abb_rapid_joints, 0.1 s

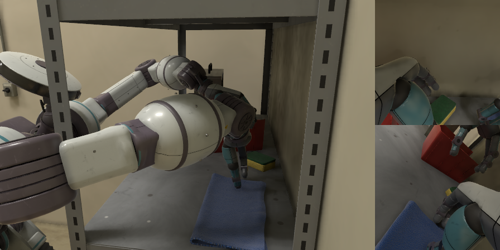R joints -33 140 77 95 126 -55 -41, 751 -31 32, 16 2 -99, 5 100 3, 42, tips 21 27 154, 30 89 155, 6 89 155. L joints -15 121 67 119 76 -51 95, 735 151 138, 25 -53 -81, -96 -26 -13, 84, tips 21 -6 153, 30 -110 155, 6 -111 155. Torso joints 369. Camera 752 -858 431, -17 94 -28, 98 18 -1
T_ROB_R: MoveAbsJ [-33.5,140.5,76.9,95.5,125.7,-54.7,-41.0], vmax, fine, tool0;
T_ROB_R: g_MoveTo 42.0;
T_ROB_R: Set_thumb [21.4,26.8,153.5];
T_ROB_R: Set_index [29.7,89.1,155.0];
T_ROB_R: Set_middle [5.6,89.3,154.9];
T_ROB_L: MoveAbsJ [-15.1,120.9,67.1,119.1,75.8,-51.2,94.9], vmax, fine, tool0;
T_ROB_L: g_MoveTo 84.3;
T_ROB_L: Set_thumb [21.2,-5.8,153.0];
T_ROB_L: Set_index [30.3,-110.2,154.6];
T_ROB_L: Set_middle [5.7,-110.7,154.7];
Set_torso [369.1];

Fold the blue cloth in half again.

T_ROB_R: MoveAbsJ [-33.6,140.7,76.1,95.8,124.9,-54.4,-40.8], vmax, fine, tool0;
T_ROB_R: g_MoveTo 42.1;
T_ROB_R: Set_thumb [21.5,26.9,153.5];
T_ROB_R: Set_index [29.7,89.0,155.0];
T_ROB_L: g_MoveTo 84.1;
T_ROB_L: Set_thumb [21.4,-6.2,153.3];
T_ROB_L: Set_index [30.3,-110.1,154.6];
